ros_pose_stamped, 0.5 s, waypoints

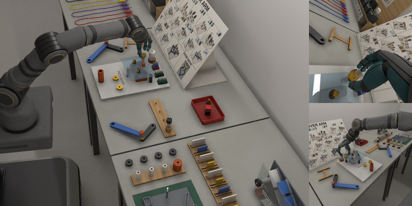R 566 178 78, 0 -1 -100, 58 82 -1, 36, tips 13 15 104, 17 64 105, 3 64 105. Camera 353 -1159 1134, 14 69 -71, 99 -16 4
pose: {position: {x: 0.5661, y: 0.1785, z: 0.0778}, orientation: {x: 0.303, y: 0.953, z: -0.005, w: 0.004}}
gripper: {position: 0.0364}
thumb: {thumb_x: 0.0128, thumb_y: 0.0149, thumb_z: 0.1044}
index: {index_x: 0.0173, index_y: 0.0636, index_z: 0.1054}
middle: {middle_x: 0.0030, middle_y: 0.0642, middle_z: 0.1052}

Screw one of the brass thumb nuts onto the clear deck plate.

pose: {position: {x: 0.5658, y: 0.1770, z: 0.0783}, orientation: {x: -0.055, y: 0.998, z: -0.001, w: 0.002}}
gripper: {position: 0.0369}
thumb: {thumb_x: 0.0127, thumb_y: 0.0150, thumb_z: 0.1044}
index: {index_x: 0.0173, index_y: 0.0635, index_z: 0.1054}
middle: {middle_x: 0.0030, middle_y: 0.0642, middle_z: 0.1051}
